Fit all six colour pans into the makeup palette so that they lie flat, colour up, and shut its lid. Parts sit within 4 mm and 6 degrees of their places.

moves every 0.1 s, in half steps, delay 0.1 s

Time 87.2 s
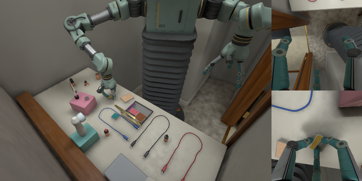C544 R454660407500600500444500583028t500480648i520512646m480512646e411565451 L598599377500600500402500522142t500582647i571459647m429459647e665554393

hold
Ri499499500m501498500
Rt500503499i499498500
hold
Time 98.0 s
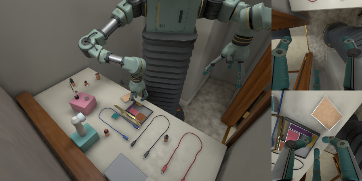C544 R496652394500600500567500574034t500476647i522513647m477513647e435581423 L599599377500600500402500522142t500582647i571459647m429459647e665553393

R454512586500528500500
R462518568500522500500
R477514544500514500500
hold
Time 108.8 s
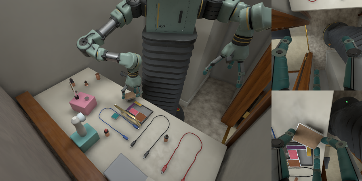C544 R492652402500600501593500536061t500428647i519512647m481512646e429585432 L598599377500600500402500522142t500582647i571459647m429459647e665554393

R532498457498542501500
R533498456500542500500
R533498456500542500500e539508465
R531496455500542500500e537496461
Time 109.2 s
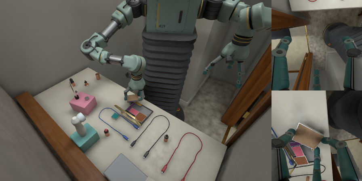C544 R497652394500600501599500513061t500428647i519512647m481512646e434588427 L598599377500600500402500522142t500582647i571459647m429459647e665554393

R529496456498542501500e535488460
R528498458498542501500e533488461
R528498458498542501500
R528500458500542500500
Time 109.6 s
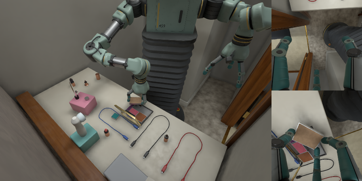C544 R502652387499600500599501490061t500428647i519512647m481512646e440587421 L598599377500600500402500522142t500582647i571459647m429459647e665553393

R528500458499542498500
R527502461499542498500
R527502461498542501500
R527504461498542501500
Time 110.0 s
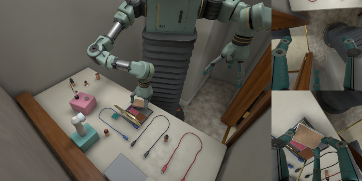C544 R507653380500600500594500467061t500428647i519512647m481512646e446589417 L599599377500600500402500522142t500582647i571459647m429459647e665554393

R528502458498544501500
R528504460500542500500
R524502466500536500500
R520502472500528500500
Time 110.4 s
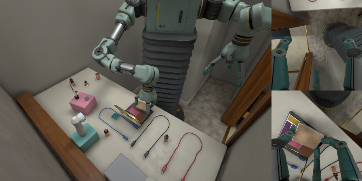C544 R511654373500600500584501446061t500428647i519512647m481512646e452591414 L599599377500600500402500522142t500582647i571459647m429459647e665554393

R511500483
hold
R502498499498504501500
hold
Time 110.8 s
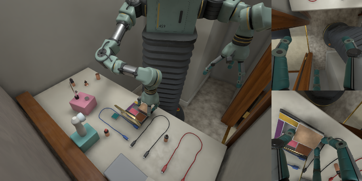C544 R513654370499600501579501438061t500428647i519512647m481512646e457592412 L599599377500600500402500522142t500582647i571459647m429459647e665554393

hold
R499496503500500500500
R497498503
R496500501
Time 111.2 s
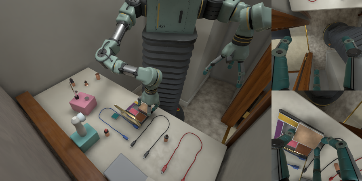C544 R513654370499600500578501438061t500428647i519512647m481512646e457592412 L598599377500600500402500522142t500582647i571459647m429459647e665554393

R496504499
R497506499
R497506499
R498506501499502498500
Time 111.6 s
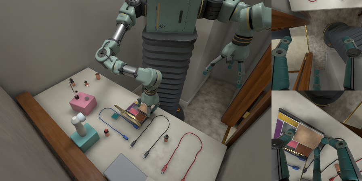C544 R513655370499600500578501438061t500428647i519512647m481512646e457592412 L598599377500600500402500522142t500582647i571459647m429459647e665554393

R498504501
hold
hold
hold
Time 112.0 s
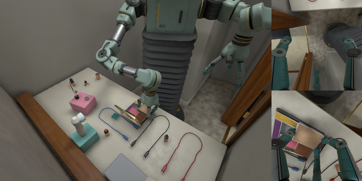C544 R513656370500600500578500437061t500428647i519512647m481512646e457593413 L599599377500600500402500522142t500582647i571459647m429459647e665554393

hold
R498498501
hold
R496498499
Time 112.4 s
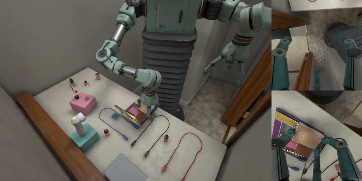C544 R513656370500600500578500437061t500428647i519512647m481512646e457593413 L599599377500600500402500522142t500582647i571459647m429459647e665554393

hold
R496498499500498500500
R496498499
hold
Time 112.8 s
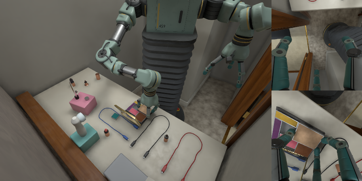C544 R513656369500600500578500437061t500428647i519512647m481512646e457593413 L599599377500600500402500522142t500582647i571459647m429459647e665554393

hold
hold
hold
R497496503
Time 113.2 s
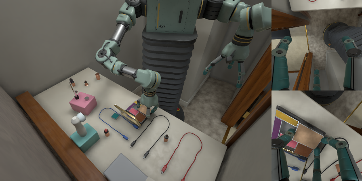C544 R512656369500600500578500438061t500428647i519512647m481512646e457593412 L599599377500600500402500522142t500582647i571459647m429459647e665554393

hold
R496498506
hold
hold
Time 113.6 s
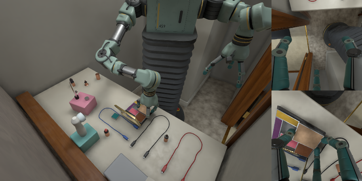C544 R512656369500600500578500438061t500428647i519512647m481512646e457593413 L599599377500600500402500522142t500582647i571459647m429459647e665554393

hold
hold
hold
R498498501
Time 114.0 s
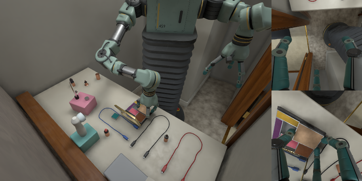C544 R512657369500600500578500438061t500428647i519512647m481512646e456593413 L598599377500600500402500522142t500582647i571459647m429459647e665554393

R498500501
hold
R499500503
R499500503
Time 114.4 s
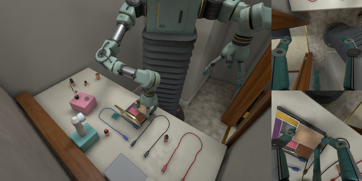C544 R512657369500600500578500438061t500428647i519512647m481512646e456593413 L599599377500600500402500522142t500582647i571459647m429459647e665554393

hold
R499500503
hold
hold
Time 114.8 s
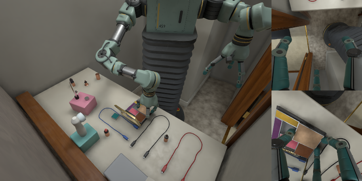C544 R512657369500600500578500438061t500428647i519512647m481512646e457594413 L599599377500600500402500522142t500582647i571459647m429459647e665554393

Rt500501501i501501500m499501500
Rt500502502
Ri502501500m498501500
Rt500501501
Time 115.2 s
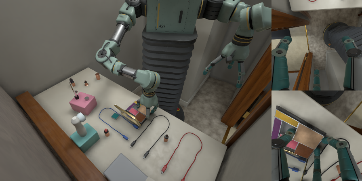C544 R512657369500600500578500438063t500428648i520513647m481513647e457594413 L599599377500600500402500522142t500582647i571459647m429459647e665554393

Rt500497499i503499499m497499499
Rt500495499m497498500
Rt500495499i502500500m497500500
Ri502502501m498502501
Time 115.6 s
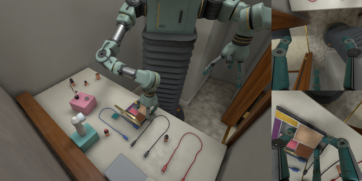C544 R512657369500600500578500438068t500424647i522513646m478512646e457594413 L599599377500600500402500522142t500582647i571459647m429459647e665554393

Rt500497499m498503500
Rt500497499m499502500
Rt500497499
Rm499500500
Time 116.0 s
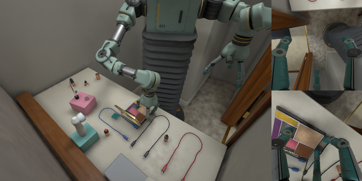C544 R512657369500600500578500438074t500421646i524514647m476515646e457594413 L599599377500600500402500522142t500582647i571459647m429459647e665554393

hold
Rt500499500i501500500
R499494503t500503500
R499486503
